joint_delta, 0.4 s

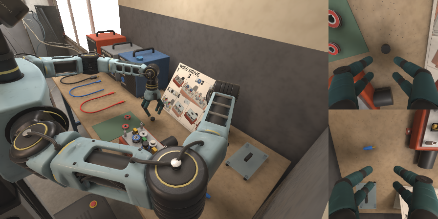R joints 107 64 -102 91 -83 92 114, 499 -364 1001, 0 1 -100, -3 100 1, 40, tips 19 -28 131, 19 28 131, -19 28 131, -19 -28 131. L joints 82 13 -86 64 -91 84 34, 548 21 904, -5 -13 -99, 96 -29 -1, 40, tips 19 28 131, 19 -28 131, -19 -28 131, -19 28 131. Torso joints 683. Base. Camera 92 -562 1456, 55 60 -58, 76 -65 6

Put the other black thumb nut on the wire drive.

R500500500501500500501500t500500500i500500500m500500500r500500500 L487484492474487479524501i500500500m500500500r500500500 B500500500
